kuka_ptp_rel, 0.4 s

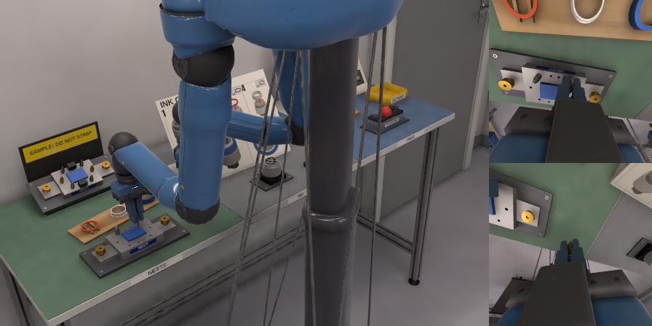R joints -29 -15 127 0 -112 29, 300 -96 117, 0 0 -100, 0 -100 0, 10. L joints -28 5 96 0 -102 -2, 424 32 63, 0 0 -100, -50 -87 0, 10. Torso joints 834. Base. Camera -370 1124 968, 34 -80 -50, -93 -36 -5

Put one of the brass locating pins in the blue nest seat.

R: GRIP(0.0)
L: PTP_REL {A1 0.03, A2 0.01, A3 -0.79, A4 0.01, A5 0.78, A6 -0.03}
L: GRIP(0.0)
